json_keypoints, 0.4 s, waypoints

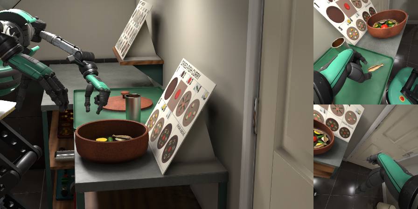R 340 -400 247, 1 0 -100, 100 0 1, 96, tips 15 -12 123, 21 106 124, 4 106 125, -13 107 122, -28 104 102. L 333 213 59, -16 -31 -94, -89 45 1, 19, tips 15 -23 125, 15 -71 126, 6 -43 74, -10 -40 66, -22 -39 59. Base. Camera 736 -1566 582, -9 96 -27, 100 9 0
{"right": {"points": [339.0, -399.6, 367.2, 281.9, -399.7, 246.8, 397.9, -399.8, 247.7], "thumb": [15.0, -12.1, 123.1], "index": [21.1, 105.7, 124.2], "middle": [4.0, 106.3, 125.3], "ring": [-12.5, 106.7, 121.6], "little": [-28.1, 104.4, 102.2]}, "left": {"points": [352.8, 250.2, 170.8, 315.7, 221.4, 58.6, 350.4, 203.9, 58.4], "thumb": [15.1, -23.0, 124.7], "index": [15.0, -70.6, 125.7], "middle": [6.4, -43.2, 73.9], "ring": [-9.8, -40.3, 65.8], "little": [-21.6, -38.9, 59.5]}, "base": [0.0, 0.0, 0.000]}

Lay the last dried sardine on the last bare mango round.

{"right": {"points": [339.3, -399.8, 367.0, 282.2, -399.8, 246.6, 398.2, -399.9, 247.5], "thumb": [14.9, -12.0, 123.1], "index": [21.1, 105.6, 124.3]}, "left": {"points": [343.3, 224.7, 139.7, 308.3, 195.1, 27.1, 342.9, 177.7, 27.6], "thumb": [15.3, -23.0, 124.7], "index": [14.9, -70.7, 125.7], "middle": [6.3, -43.5, 73.1], "ring": [-9.8, -40.3, 65.9], "little": [-21.4, -38.9, 59.5]}}
